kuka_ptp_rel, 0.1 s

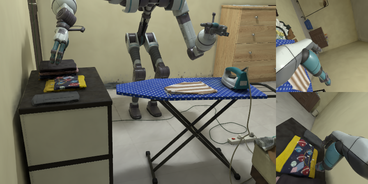R joints -21 108 34 81 57 -28 42, 816 -745 765, 14 -28 -95, 97 -16 19, 80, tips 21 8 153, 30 108 155, 6 108 154. L joints 43 22 -2 126 35 -37 97, 755 170 904, 52 -84 14, -85 -50 16, 119, tips 21 13 152, 30 -130 154, 6 -130 154. Torso joints 259. Camera 2141 -718 1082, -89 27 -36, 28 96 2

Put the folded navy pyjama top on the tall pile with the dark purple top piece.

R: PTP_REL {A1 -1.83, A2 2.81, A3 -0.67, A4 -2.96, A5 3.04, A6 0.06, A7 -3.87}
R: GRIP(79.9)
L: PTP_REL {A1 -0.07, A2 0.00, A3 -0.01, A4 -0.02, A5 0.01, A6 0.07, A7 -0.03}
